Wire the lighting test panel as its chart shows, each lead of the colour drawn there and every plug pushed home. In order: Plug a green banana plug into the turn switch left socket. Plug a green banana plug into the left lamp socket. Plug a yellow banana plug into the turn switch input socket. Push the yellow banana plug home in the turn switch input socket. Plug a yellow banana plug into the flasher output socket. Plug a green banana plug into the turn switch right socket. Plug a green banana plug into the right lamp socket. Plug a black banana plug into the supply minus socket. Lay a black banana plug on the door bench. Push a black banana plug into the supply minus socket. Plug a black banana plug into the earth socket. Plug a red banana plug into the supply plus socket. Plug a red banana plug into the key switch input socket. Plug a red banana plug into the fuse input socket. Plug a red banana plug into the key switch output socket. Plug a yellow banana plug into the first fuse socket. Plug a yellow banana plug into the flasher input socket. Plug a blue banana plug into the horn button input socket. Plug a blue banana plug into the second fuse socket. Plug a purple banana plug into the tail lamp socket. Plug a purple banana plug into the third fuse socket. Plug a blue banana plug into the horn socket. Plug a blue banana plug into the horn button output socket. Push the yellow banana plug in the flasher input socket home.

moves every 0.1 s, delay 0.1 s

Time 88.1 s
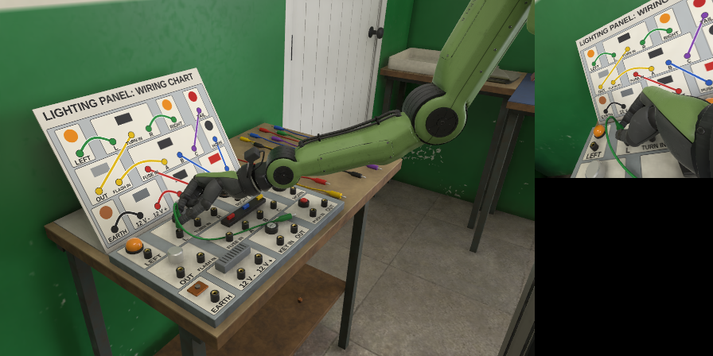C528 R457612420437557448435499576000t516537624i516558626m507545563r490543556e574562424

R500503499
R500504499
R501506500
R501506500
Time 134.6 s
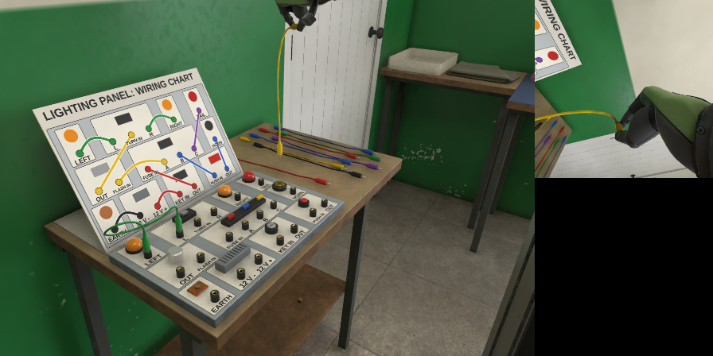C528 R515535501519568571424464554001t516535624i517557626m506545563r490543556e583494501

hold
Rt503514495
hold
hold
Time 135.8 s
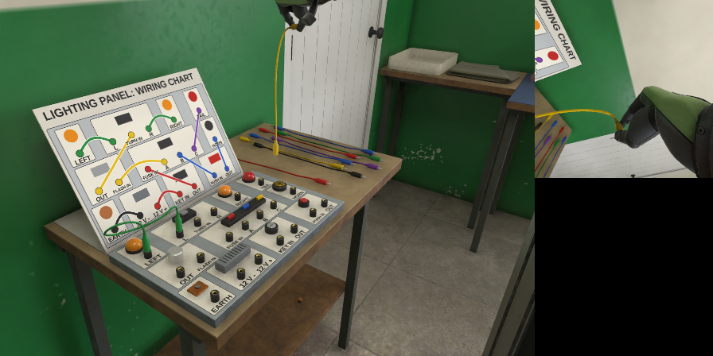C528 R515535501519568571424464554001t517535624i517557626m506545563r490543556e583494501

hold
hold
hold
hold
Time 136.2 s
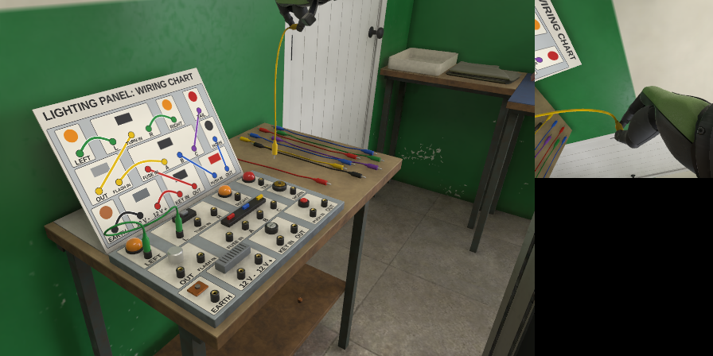C528 R515535501519568571424464554001t517535624i517557626m506545563r490543556e583494501

hold
hold
hold
hold
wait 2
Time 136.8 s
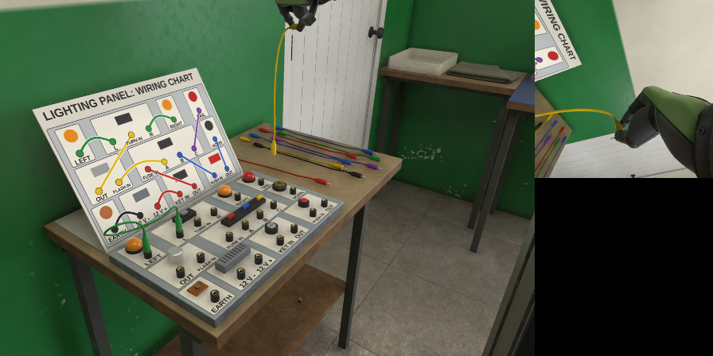C528 R515535501519568571424464554001t517535624i517557626m506545563r490543556e583494501

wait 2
R498499497500498501500
R496497495500497501500
R494495491499495502500
R490494487498492503500
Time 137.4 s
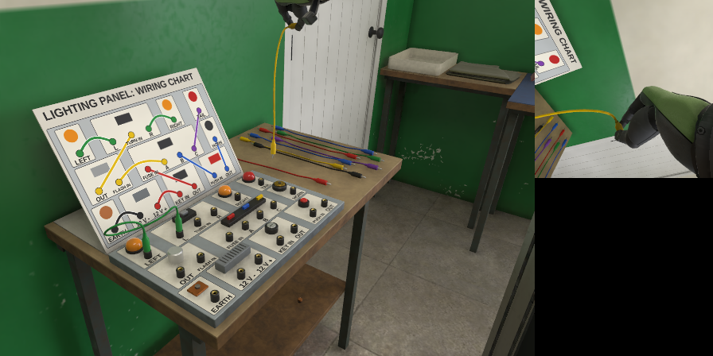C528 R513534500516569571423464552001t517535624i517557627m506545563r490543556e582493501

R486493483498488504500
R482492480497486505500
R480492476496484505500
R479492473496482505500
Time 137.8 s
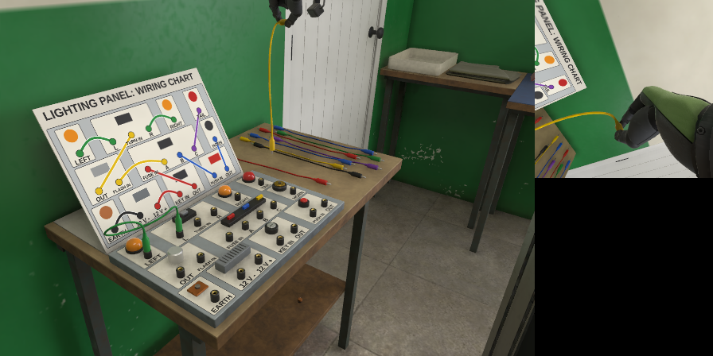C528 R506531492499572570417460539001t517535624i517557626m506545563r490543556e580488502

R478492471495482505500
R477493470493482504500t502515495i501483493
R476494470492482504500t502518494i502480492
R476493470492482504500t503521493i504478491e491482500
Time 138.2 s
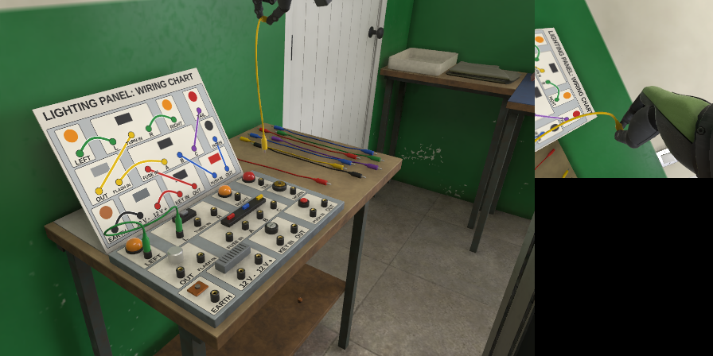C528 R496528479477576561412457520001t517535624i516557626m506545563r490543556e577480503

R477493470491483504500t503524491i505476490
R476493471491483504500t503526489i505473488e490480498
R477494471490483503500t503528487i506470485e484467496
R478495471490483501500
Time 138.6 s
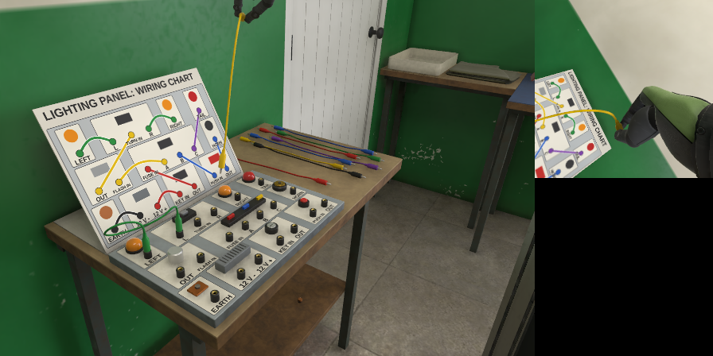C528 R486525465459581543412453503000t517536624i516557626m506545563r490543556e574473503

R480496472489484500500
R483498474488485499500
R487502476487485497500
R490505479487485496500
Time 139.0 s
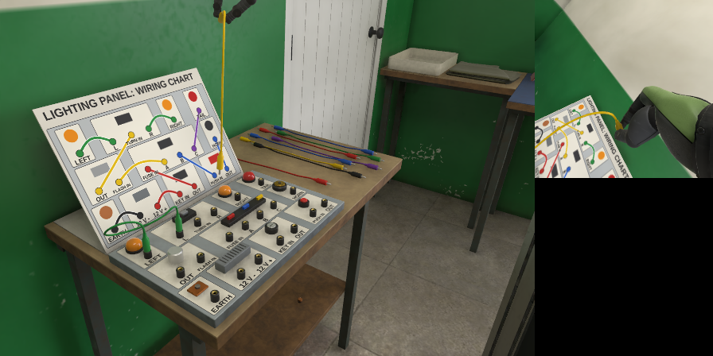C528 R478524452453586518412454490000t517536624i516556626m506545563r490543556e568461500

R493508482487487494500
R496511486487488492500
R500514489487489491500
R504514491487489490500
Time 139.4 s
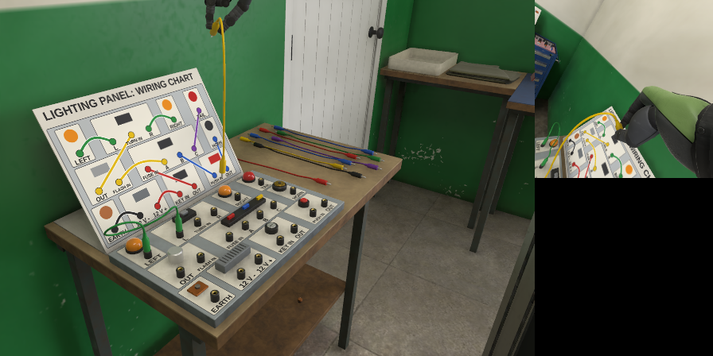C528 R476528444460592493410460481000t517536624i516556626m506545563r490543556e566458499

R508515493487490490500t501520492i504477490
R511515495487491489500t500517494i503481492
R514516496487491488500t500513496i503485494
R515515498487491488500
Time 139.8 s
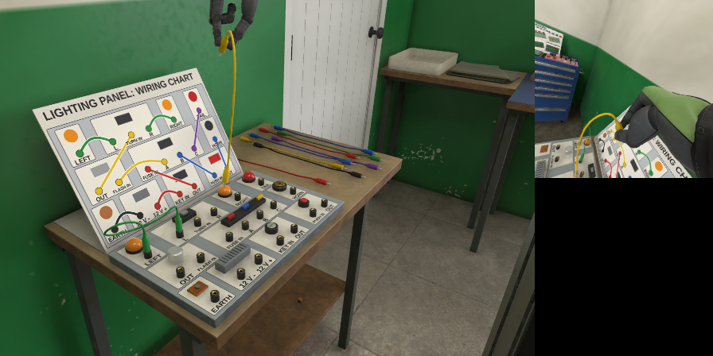C528 R481534441478593470408470475000t517535624i516556626m506545563r490543556e566459499

R517513499487492488500i503485495
R519511501487492488500
R522510503488492487500
R524510506489492486500
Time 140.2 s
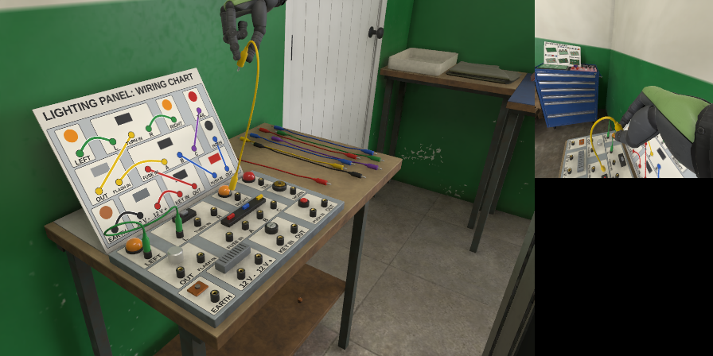C528 R490539440499587451407480468001t516535625i517556626m506545563r490543556e566463500

R525511508490492486500t502518494i501482493
R526512509491493487500t502516495i501484494
R525513509493495489500t502515495i502486494
R522512508495497490500
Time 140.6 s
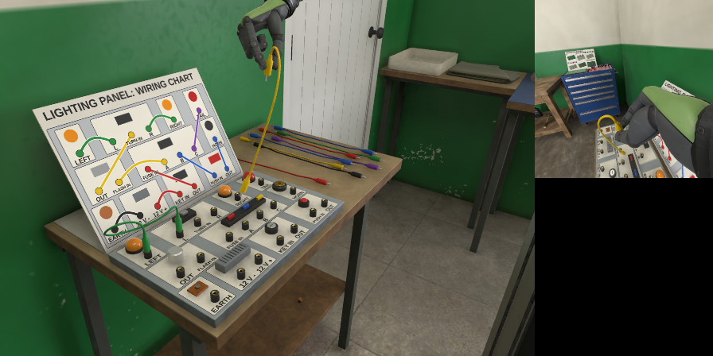C528 R501544443520577440408493460001t516535625i516556626m506545563r490543556e567465500

R517510506497498492500
R512507505498499495500
R508505503499499497500
R504503502500499498500
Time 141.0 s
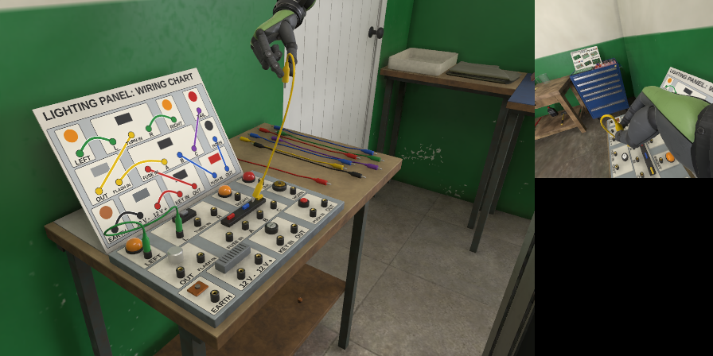C528 R508548446529572437409500458001t516535624i516556626m506545563r490543556e567468501

R502502501
hold
hold
hold
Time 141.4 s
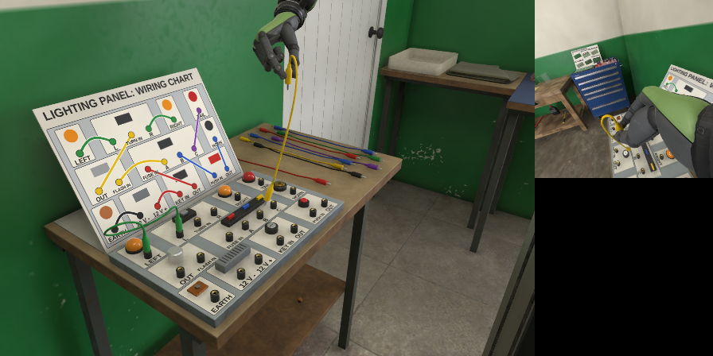C528 R509549446530571437409501458001t516535624i516556626m506545563r490543556e567468501

hold
hold
hold
hold
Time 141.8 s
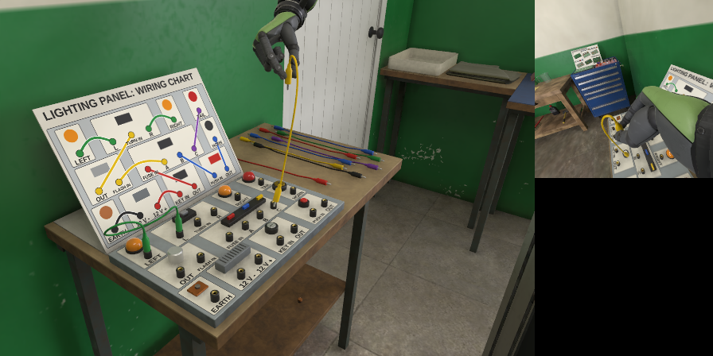C528 R509549446530572437409501458001t516535624i516556626m506545563r490543556e567468501

hold
hold
hold
hold
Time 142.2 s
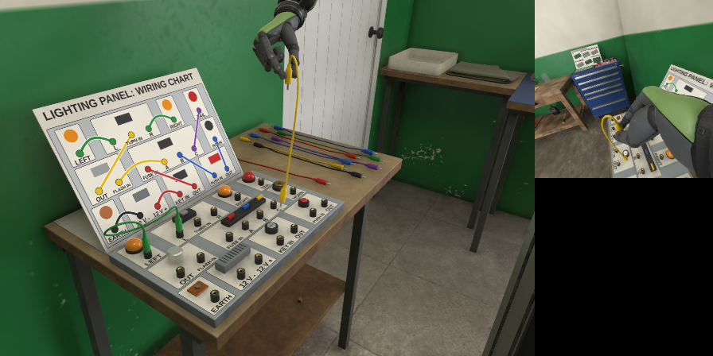C528 R509549446530572437409501458001t516535624i516556626m506545563r490543556e567468501

hold
hold
hold
hold
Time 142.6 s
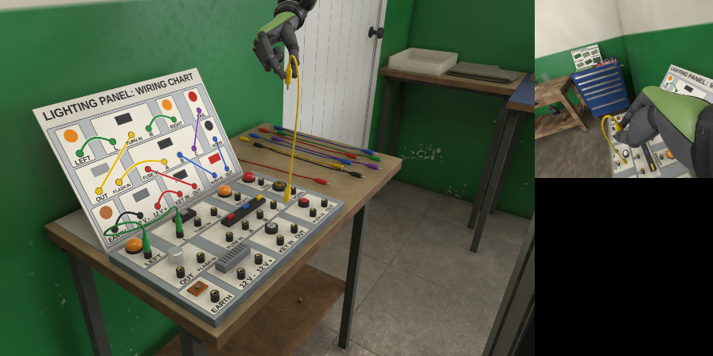C528 R509549446530572437409501458001t516535624i516556626m506545563r490543556e567468501

hold
hold
hold
hold
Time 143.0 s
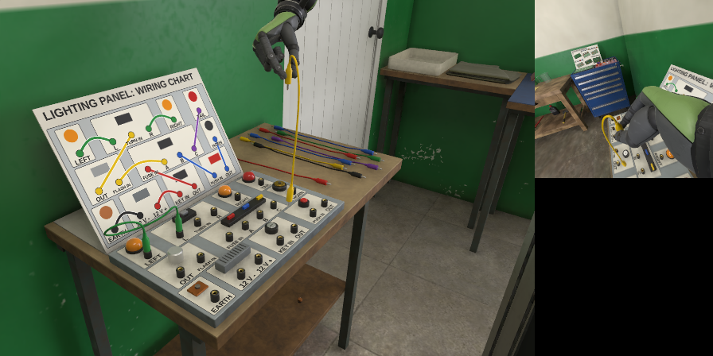C528 R509549446530572437409501458001t516535624i516556626m506545563r490543556e567468501

hold
hold
hold
hold
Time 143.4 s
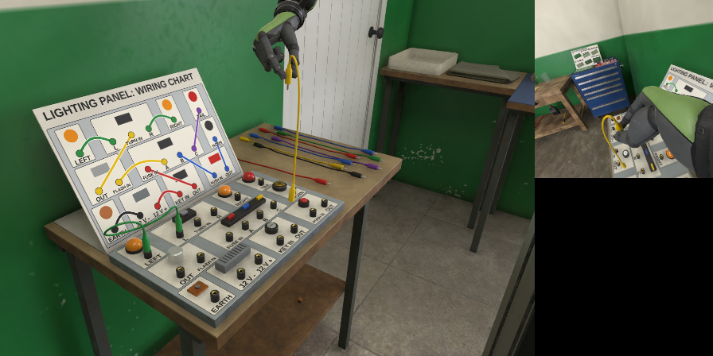C528 R509549446530572437409501458001t516535624i516556626m506545563r490543556e567468501

hold
hold
hold
hold
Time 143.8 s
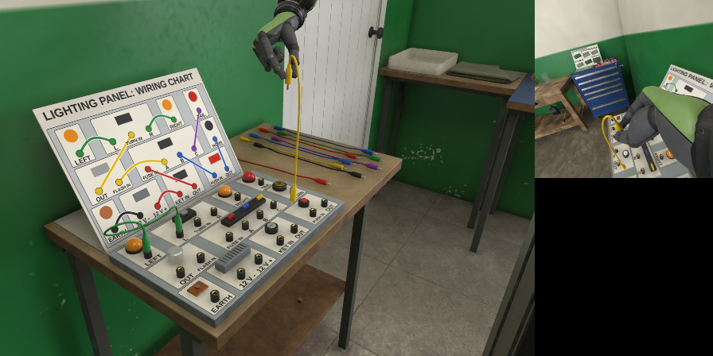C528 R509549446530572437409501458001t516535624i516556626m506545563r490543556e567468501

hold
hold
hold
hold
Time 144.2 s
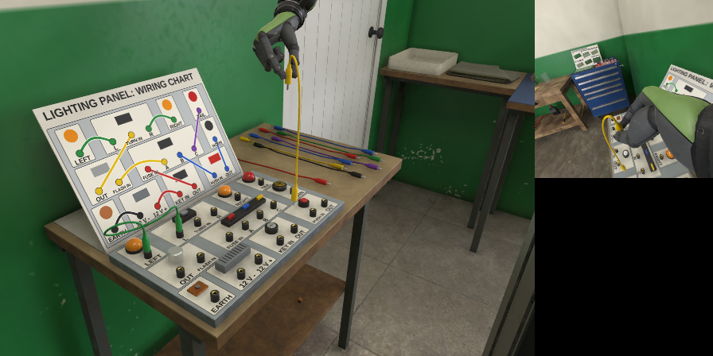C528 R509549446530572437409501458001t516535624i516556626m506545563r490543556e567468501

hold
hold
hold
hold
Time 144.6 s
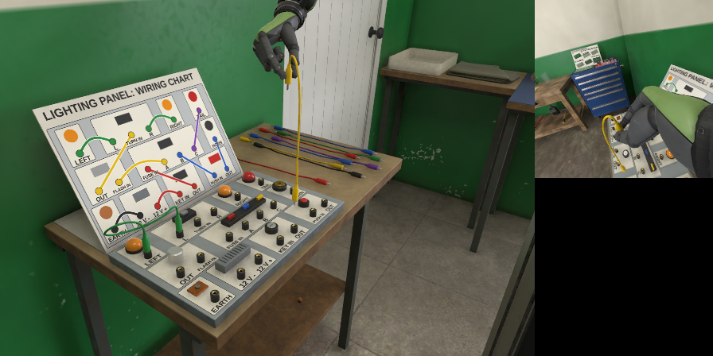C528 R509549446530572437409501458001t516535624i516556626m506545563r490543556e567468501

hold
hold
hold
hold
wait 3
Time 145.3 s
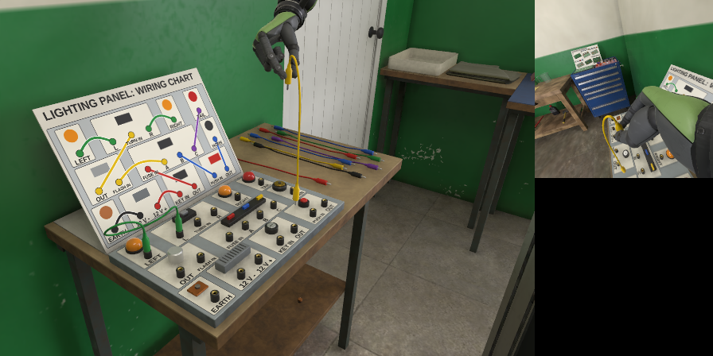C528 R509549446530572437409501458001t516535624i516556626m506545563r490543556e567468501

R500501500500501499500
R501503501501501499500
R501505502501502499500
R500506502502502500500
R501506503502502500500
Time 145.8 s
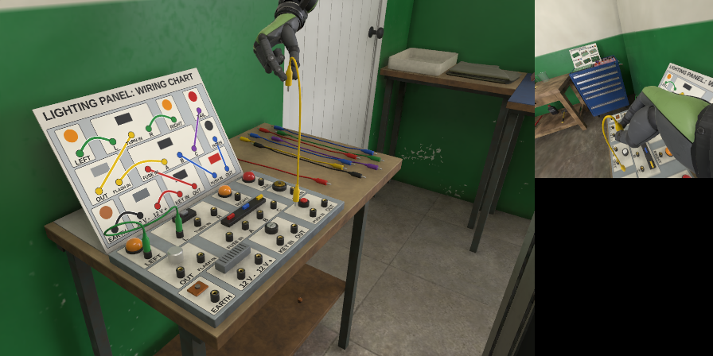C528 R509550446530572437409503459001t516535624i516556626m506545563r490543556e567468501

R501507503502502499500
R502508503502503499500
R502507503502502499500
R502507503502502499500
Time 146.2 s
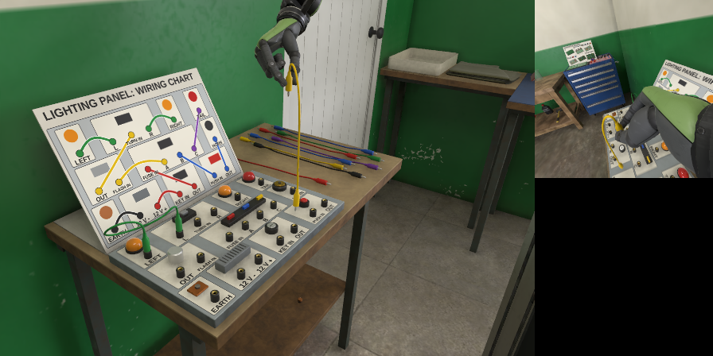C528 R509553448529573438407505462001t516535624i516556626m506545563r490543556e568469501

R502508503502502500500
R503508503502502500500
R501507503502503500500
R497505499500508502500
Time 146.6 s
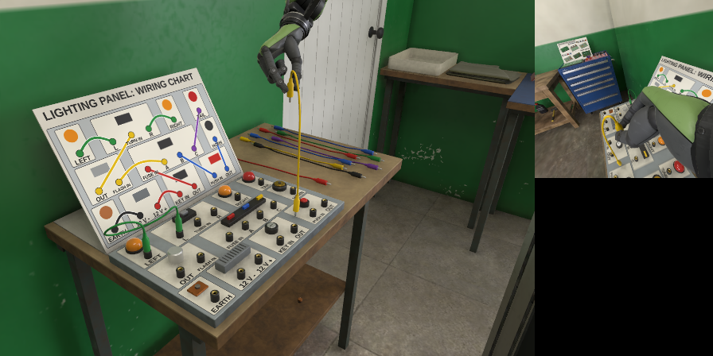C528 R510556449527575439406506465001t516535624i516556626m506545563r490543556e568470501

R492504494497514504500
R490503492496517505500
R490504492495517506500i502486496
R490505492496517506500
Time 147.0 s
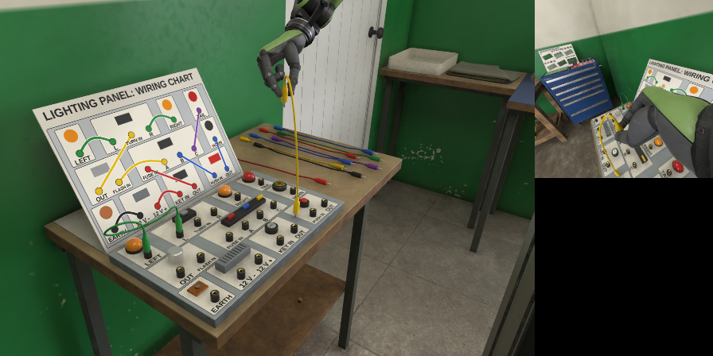C528 R507558448513574434402501482001t516535624i516556626m506545563r490543556e576476503

R490505492496517505500
R489504492496517504500
R489504492496517504500
R490505492496517504500
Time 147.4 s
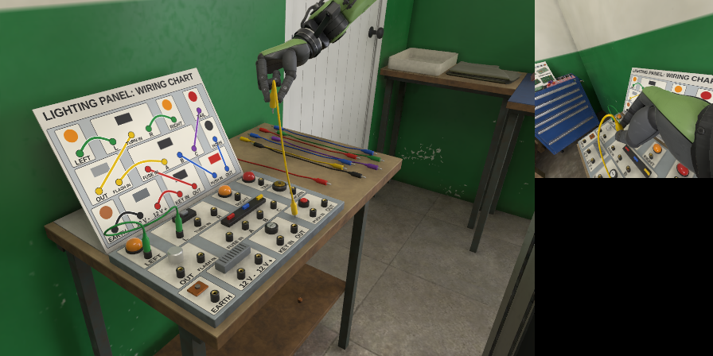C528 R501560445490570429400494508001t516535624i516557627m506545563r490543556e587490503

R491506492496517504500
R491506492497518503500
R491507492497518502500
R490507491497518501500
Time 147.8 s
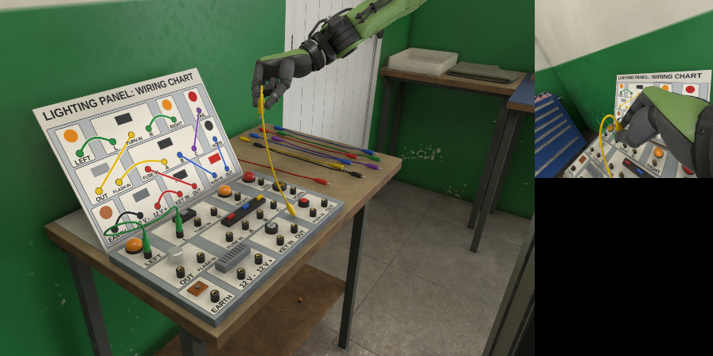C528 R496562442469565431406490533001t516535624i516557627m506545563r490543556e597507497

R488508490498518500500
R485509489498518499500
R482510487498517498500
R480512486499515496500
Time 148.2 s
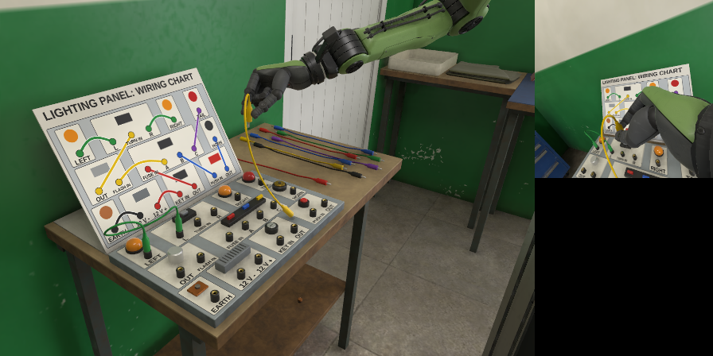C528 R490565439451562439418491557001t516535624i516557627m506545563r490543556e603527484

R478514486500513495500
R477515487500509494500
R477516489500507494500
R477517490501504495500
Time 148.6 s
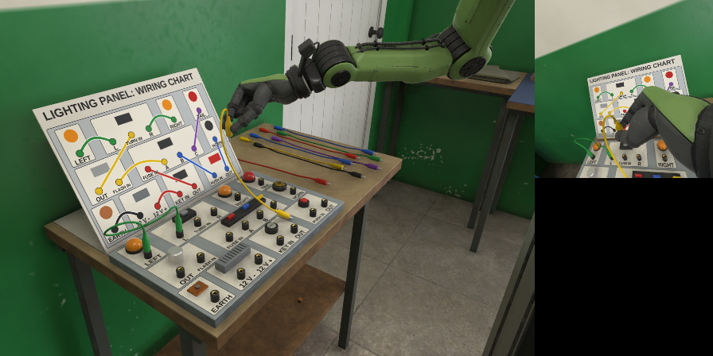C528 R480571434445565448430497572001t516535624i516557627m506545563r490543556e598544463

R478518490501502496500t501516495i503484494
R479520491501501496500
R481521493t501514495i503485494
R483522495500500498500t502517494i503483493
